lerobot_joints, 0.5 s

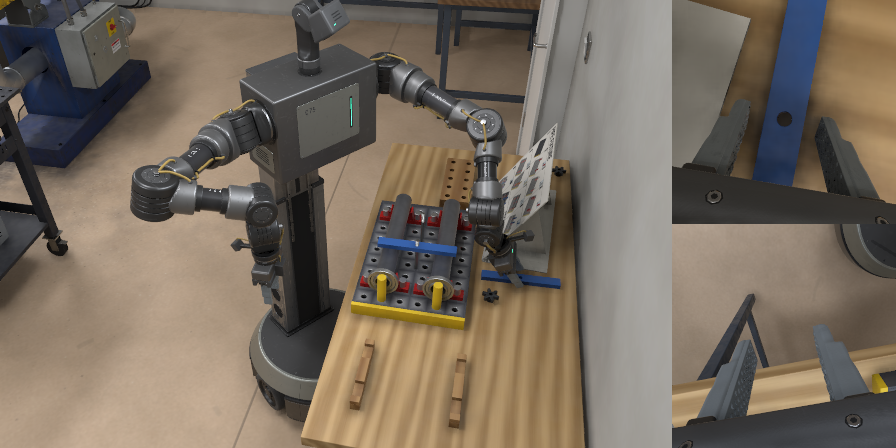R joints 113 61 -122 133 -74 0 119, 377 -384 1017, 0 0 -100, -63 77 0, 46. L joints 85 11 -125 66 -67 -19 9, 650 280 872, 30 42 -86, 64 -75 -14, 52. Torso joints 816. Base. Camera 1458 -952 2238, -62 45 -64, 61 79 -3
{"right_j1.pos": 113.0, "right_j2.pos": 61.4, "right_j3.pos": -122.1, "right_j4.pos": 132.9, "right_j5.pos": -74.1, "right_j6.pos": 0.0, "right_j7.pos": 119.1, "right_grip.pos": 41, "left_j1.pos": 85.4, "left_j2.pos": 11.2, "left_j3.pos": -125.4, "left_j4.pos": 66.1, "left_j5.pos": -67.1, "left_j6.pos": -18.6, "left_j7.pos": 8.7, "left_grip.pos": 48, "t1.pos": 815.7, "forward.pos": 0.0, "left.pos": 0.0, "turn_left.pos": 0.0}

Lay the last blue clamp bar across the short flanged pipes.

{"right_j1.pos": 113.0, "right_j2.pos": 61.4, "right_j3.pos": -122.1, "right_j4.pos": 132.8, "right_j5.pos": -74.1, "right_j6.pos": 0.0, "right_j7.pos": 119.1, "right_grip.pos": 41, "left_j1.pos": 85.4, "left_j2.pos": 11.1, "left_j3.pos": -125.3, "left_j4.pos": 65.9, "left_j5.pos": -67.2, "left_j6.pos": -18.6, "left_j7.pos": 8.8, "left_grip.pos": 0, "t1.pos": 815.8, "forward.pos": -0.2, "left.pos": 0.0, "turn_left.pos": 0.0}
